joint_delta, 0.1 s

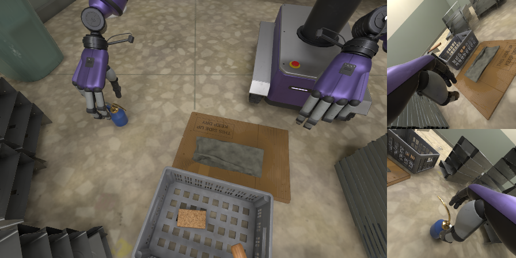R joints 14 61 -18 61 117 -25 -62, 639 -907 163, 8 1 -100, 99 9 8, 115, tips 26 11 218, 41 153 219, 11 153 219, -17 70 115, -37 68 104. L joints 50 17 -93 108 -14 -80 73, 540 -61 236, 17 4 -98, -92 37 -14, 32, tips 26 -53 218, 41 -111 220, 11 -112 219, -17 -70 115, -37 -68 104. Torso joints 135. Camera 1058 -383 803, -51 -15 -85, -27 96 0

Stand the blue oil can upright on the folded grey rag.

R531458504445481485466500r500501499l500500500 L500500500500500499500501t500500500r500500500l500500500
